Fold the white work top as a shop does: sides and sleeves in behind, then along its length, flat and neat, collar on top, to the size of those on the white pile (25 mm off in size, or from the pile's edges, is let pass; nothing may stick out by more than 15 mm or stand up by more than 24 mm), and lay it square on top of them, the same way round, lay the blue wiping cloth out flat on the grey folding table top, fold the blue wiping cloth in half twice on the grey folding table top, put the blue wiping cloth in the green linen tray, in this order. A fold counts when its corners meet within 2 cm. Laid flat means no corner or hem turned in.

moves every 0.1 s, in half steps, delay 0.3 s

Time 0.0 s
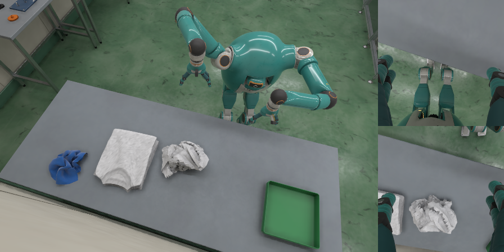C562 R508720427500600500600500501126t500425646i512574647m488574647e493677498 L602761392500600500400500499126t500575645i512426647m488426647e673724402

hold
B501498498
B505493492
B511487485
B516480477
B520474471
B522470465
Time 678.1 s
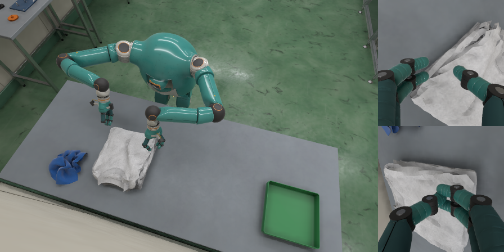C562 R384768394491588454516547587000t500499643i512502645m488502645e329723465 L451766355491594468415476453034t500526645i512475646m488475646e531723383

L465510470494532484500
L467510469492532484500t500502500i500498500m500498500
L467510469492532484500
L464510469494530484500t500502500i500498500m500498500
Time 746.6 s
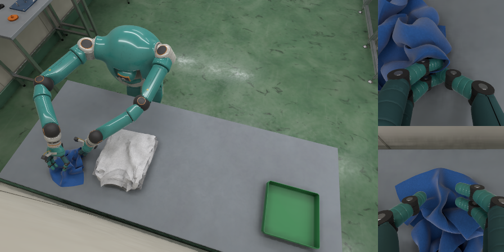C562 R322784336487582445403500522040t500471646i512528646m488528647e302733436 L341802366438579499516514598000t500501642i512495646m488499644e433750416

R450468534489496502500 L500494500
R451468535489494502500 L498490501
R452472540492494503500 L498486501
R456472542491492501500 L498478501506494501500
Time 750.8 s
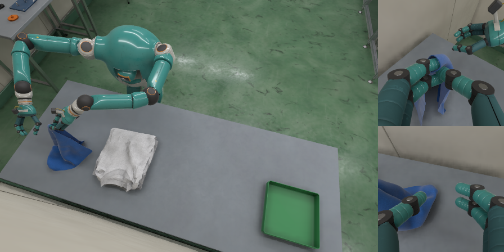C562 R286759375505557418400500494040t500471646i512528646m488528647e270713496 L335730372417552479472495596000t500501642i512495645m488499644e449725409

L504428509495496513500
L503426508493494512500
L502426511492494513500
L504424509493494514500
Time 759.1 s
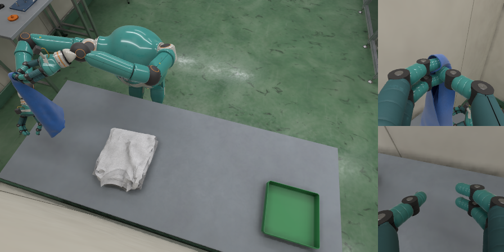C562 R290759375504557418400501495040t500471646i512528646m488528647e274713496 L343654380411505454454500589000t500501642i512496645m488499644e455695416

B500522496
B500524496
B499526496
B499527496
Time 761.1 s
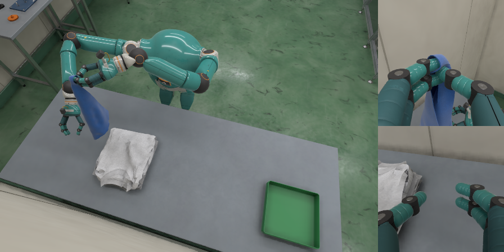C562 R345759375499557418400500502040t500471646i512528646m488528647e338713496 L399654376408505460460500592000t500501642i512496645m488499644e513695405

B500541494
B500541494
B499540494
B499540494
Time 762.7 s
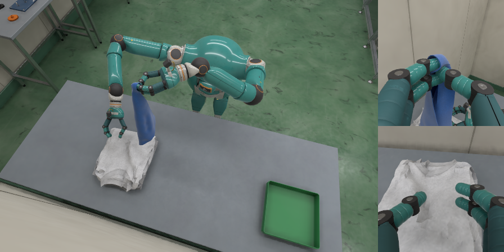C562 R402759371493557418400500509040t500471646i512528646m488528647e403713493 L455654368406505467467500594000t500501642i512496645m488499644e570695388

B499525497
B499523497
B500521496
B500520497
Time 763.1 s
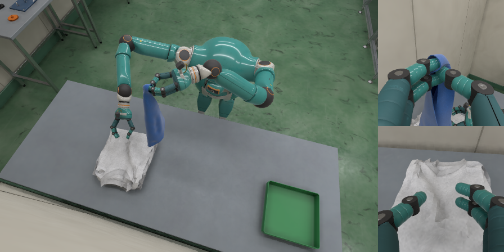C562 R412759370491557418401500511040t500471646i512528646m488528647e414713491 L465654366405505468468500595000t500501642i512496645m488499644e581695385

B500518497
B500515498
B500513498
B499511498
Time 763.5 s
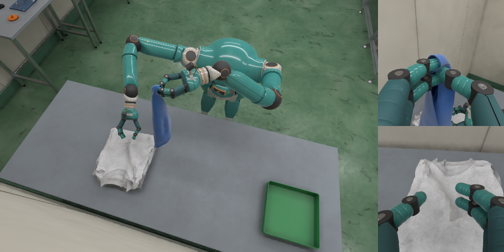C562 R420758369491557418401500512040t500471646i512528646m488528647e424713490 L473654365405505469469500595000t500501642i512496645m488499644e589695382

B499509498
B500507499
B500505500
B500503500
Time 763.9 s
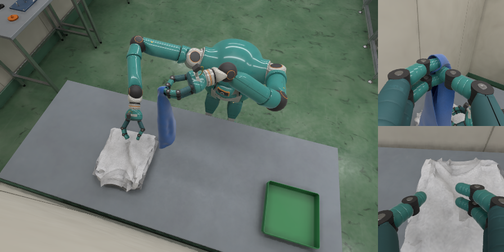C562 R424759368490557419401500512040t500471646i512528646m488528647e429713490 L478654364405505470470500595000t500501642i512496645m488499644e594695381

hold
hold
hold
hold
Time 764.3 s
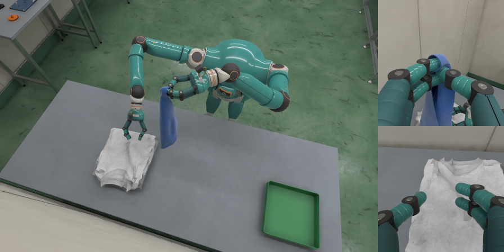C562 R427759368490557419401500512040t500471646i512528646m488528647e431713489 L480654363405505470470500595000t500501642i512496645m488499644e596695380

hold
hold
hold
hold
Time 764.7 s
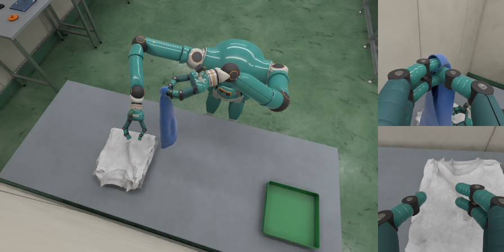C562 R426759368490557419401500512040t500471646i512528646m488528647e431713489 L480654363405505470470500595000t500501642i512496645m488499644e596695380

hold
hold
hold
hold
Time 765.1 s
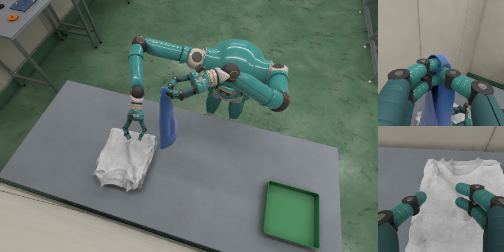C562 R427759368490557419401500512040t500471646i512528646m488528647e431713489 L480654363405505470470500595000t500501642i512496645m488499644e596695380

hold
hold
hold
R515498497500498500500 L509504489500498500500
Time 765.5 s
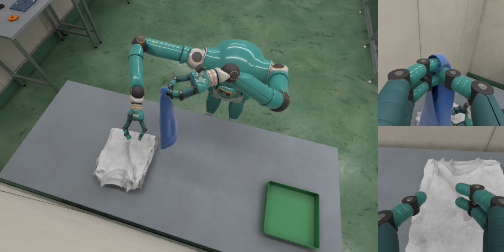C562 R427759368490557419401500512040t500471646i512528646m488528647e431713489 L480654363405505470470500595000t500501642i512496645m488499644e596695380

R534496494498494501500m500499500 L522510475500496500500
R557494491497492499500 L536516461502494499500
R570494489496490501500t500502499 L545520453501492497500
R575494486496488501500t500501500i500499501 L550524449501492497500
R576494485497486499500t500501500i500500501m500499500 L550524449501492497500
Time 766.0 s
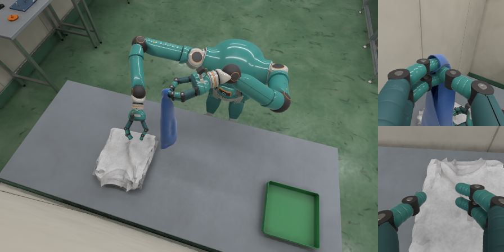C562 R430758367491557418401500511040t500471646i512528646m488528647e431713489 L482655361405505469469500595000t500501642i512496645m488499644e598696379

R576492485497486499500i500499500 L549524448502492496500
R575492486496488501500 L549524448502492496500
R575492486496488501500 L549524450501492497500
R574492484494488499500i500499500 L547524449502492499500
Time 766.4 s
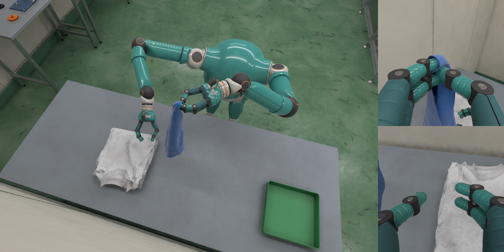C562 R446757365498555416400500502039t500472646i512528647m488527647e431714486 L492660350407507463463500593000t500501642i512496645m488499644e607699375

R574492484494488499500 L546524450502492499500
R573496482497488499500e499512462 L545524448501492497500
R572494478497488499500 L541524450501492497500
R571494474497488499500t500501500i500499500m500499500 L538526453501492497500
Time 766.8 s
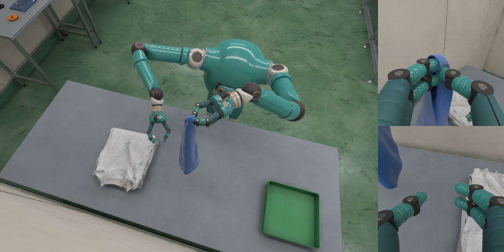C562 R462755362506552415400500493038t500472646i512527647m488527647e430717480 L503665339410509458458500591000t500501642i512496645m488499644e616703372

R571500469497490499500 L533530456501492497500
R569498463497490499500 L531528460502492499500
R566496462496490498500e514520435 L529528461503494498500
R565496461494490499500 L528528459501494497500
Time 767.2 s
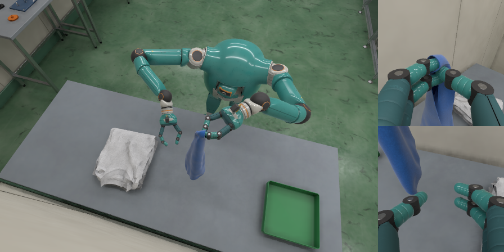C562 R478754357514550414401500484037t500472646i512526647m488527647e430721471 L512670329413511453452500588000t500501642i512496645m488499644e623707371

R566498462496490501500 L528528459501492497500
R566496462497490499500 L528526462502492499500
R566498462497490499500 L528530462502494499500
R565500461496490498500 L529530461501494497500
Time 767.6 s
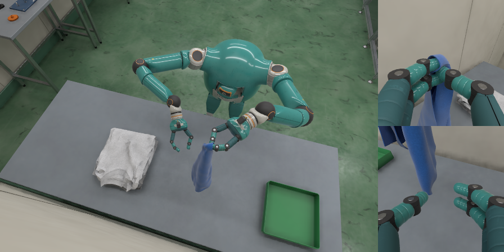C562 R493753349520547414403500477036t500473646i512526647m488526647e433726457 L519677320415513448448500585000t500501642i512496645m488499644e627711370

R567498460496490498500e531512443 L528528459501494497500
R568496461497490499500 L526528460502494499500
R566498462496490501500 L528530462503492498500
R563500465497492499500t500501500i500499500m500499500 L528528462
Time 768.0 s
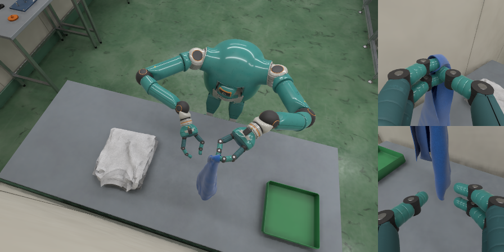C562 R507753341527545415405500470036t500473646i512526647m488526647e439731443 L525683311418515444444500583000t500501642i512496645m488499644e631714369

R552498470497492499500 L523522470502494499500
R539498479497494499500 L517516479
R519498489 L509508489499498498500
R505500497
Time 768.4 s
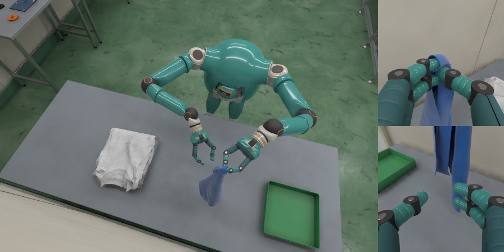C562 R522752333533543416407500463035t500473646i512525647m488526647e447733431 L531689303421517441440500580000t500501642i512496645m488499644e634716369

hold
hold
R500500500
hold
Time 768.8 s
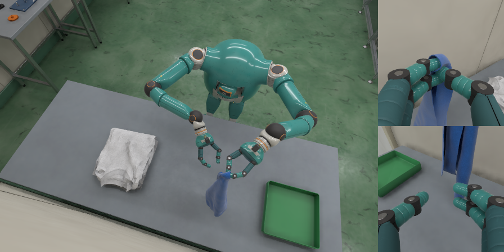C562 R527752330535542417408500461034t500474646i512525647m488525647e450734427 L534691300422518439438500579000t500501642i512496645m488499644e635717369

hold
hold
hold
hold
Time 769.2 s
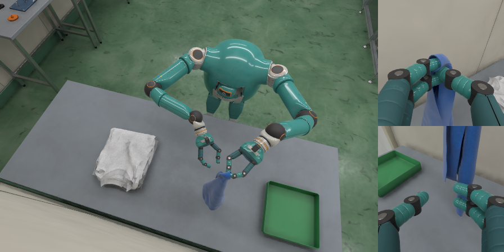C562 R527752330535542417408500461034t500474646i512525647m488525647e450734427 L534691300422518439438500579000t500501642i512496645m488499644e635717369

hold
hold
hold
hold
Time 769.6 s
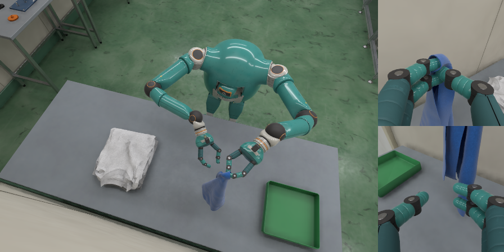C562 R527752330535542417408500461034t500474646i512525647m488525647e450734427 L534691300422518439438500579000t500501642i512496645m488499644e635717369

hold
hold
hold
hold
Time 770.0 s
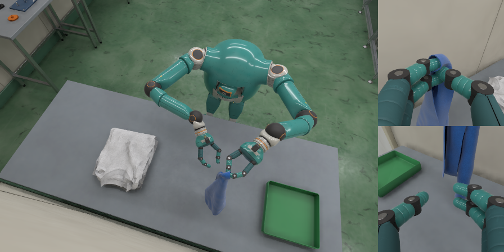C562 R527752330535542417408500461034t500474646i512525647m488525647e450734427 L533691300422518439438500579000t500501642i512496645m488499644e635717369

hold
hold
hold
hold
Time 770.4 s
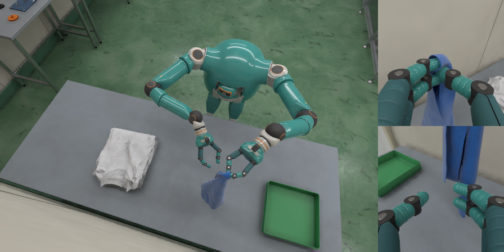C562 R527752330535542417408500461034t500474646i512525647m488525647e450734427 L533691300422518439438500579000t500501642i512496645m488499644e635717369

hold
hold
hold
hold
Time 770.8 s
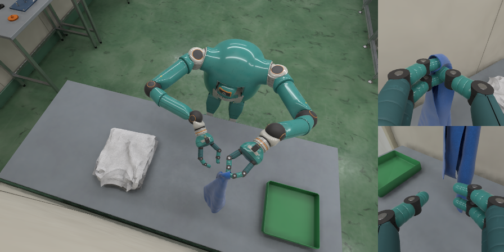C562 R527752330535542417408500461034t500474646i512525647m488525647e450734427 L533691300422518439438500579000t500501642i512496645m488499644e635717369

hold
hold
hold
hold
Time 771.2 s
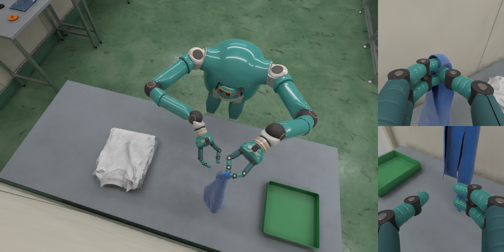C562 R527752330535542417408500461034t500474646i512525647m488525647e450734427 L533691300422518439438500579000t500501642i512496645m488499644e635717369

hold
hold
hold
hold
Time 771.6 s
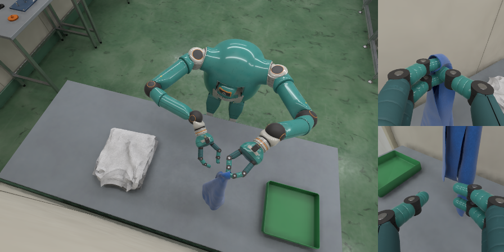C562 R527752330535542417408500461034t500474646i512525647m488525647e450734427 L533691300422518439438500579000t500501642i512496645m488499644e635717369

hold
hold
hold
hold
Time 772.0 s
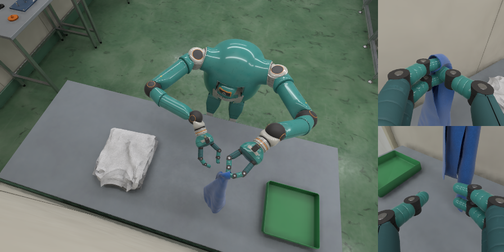C562 R527752330535542417408500461034t500474646i512525647m488525647e450734427 L534691300422518439438500579000t500501642i512496645m488499644e635717369

hold
hold
hold
hold
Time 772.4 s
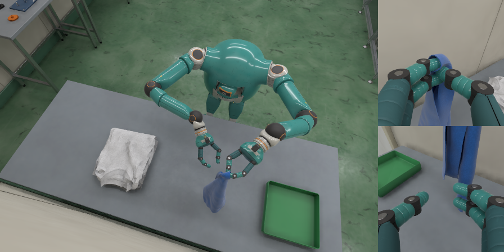C562 R527752330535542417408500461034t500474646i512525647m488525647e450734427 L534691300422518439438500579000t500501642i512496645m488499644e635717369

hold
hold
hold
hold
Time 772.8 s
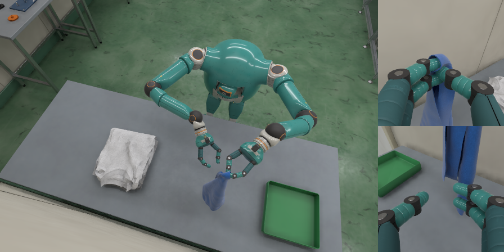C562 R527752330535542417408500461034t500474646i512525647m488525647e450734427 L533691300422518439438500579000t500501642i512496645m488499644e635717369

hold
hold
hold
hold
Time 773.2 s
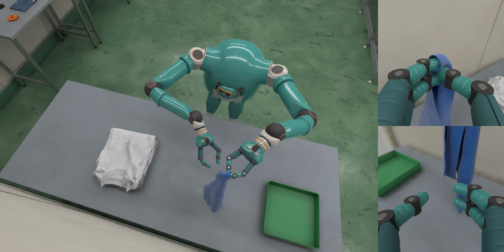C562 R527752330535542417408500461034t500474646i512525647m488525647e450734427 L533691300422518439438500579000t500501642i512496645m488499644e635717369

hold
hold
hold
hold
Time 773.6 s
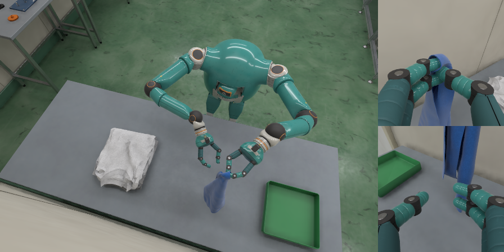C562 R527752330535542417408500461034t500474646i512525647m488525647e450734427 L533691300422518439438500579000t500501642i512496645m488499644e635717369

hold
hold
hold
hold
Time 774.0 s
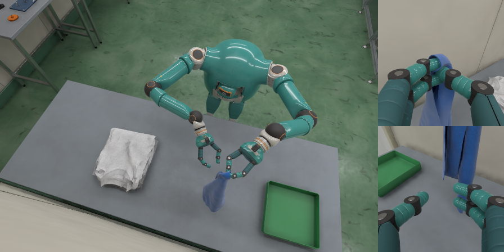C562 R527752330535542417408500461034t500474646i512525647m488525647e450734427 L533691300422518439438500579000t500501642i512496645m488499644e635717369

hold
hold
hold
hold
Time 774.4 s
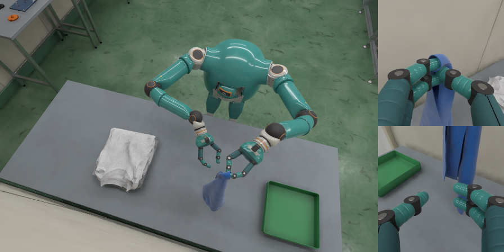C562 R527752330535542417408500461034t500474646i512525647m488525647e450734427 L533691300422518439438500579000t500501642i512496645m488499644e635717369

hold
hold
hold
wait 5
R502502492m500499500
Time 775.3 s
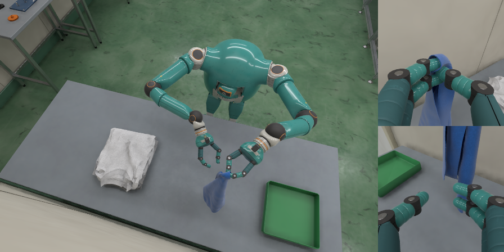C562 R527752330535542417408500461034t500474646i512525647m488525647e450734427 L533691300422518439438500579000t500501642i512496645m488499644e635717369

R507504481t500501500
R510508469t500505499i500497499m500497499
R512512461t500503500i500497500m500497500
R513512458t500505498i500496499m500496499
R514512459t500501500i500498500m500498500e526500475
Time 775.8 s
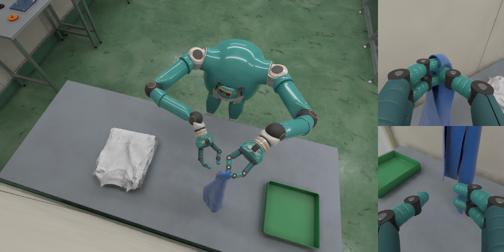C562 R528752328535542417408500461033t500474646i512525647m488524647e452734426 L533691300422518439438500579000t500501642i512496645m488499644e635717369

R514512459t500504499i500498499m500498499
R514514459t500500501i500499501m500499501
R514514459t500503500i500497500m500497500
R516518463t500499501i500500501m500500501
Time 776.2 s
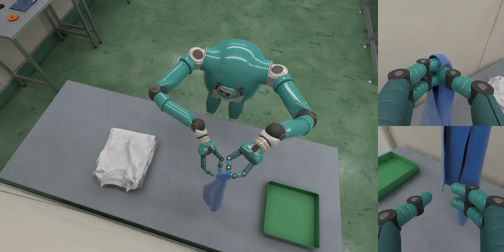C562 R531755319536542417408500461025t500479644i512521646m488521646e457735421 L533691300423518439438500579000t500501642i512496645m488499644e635717369

R511516471
R507510478
R502504489t500499500
hold
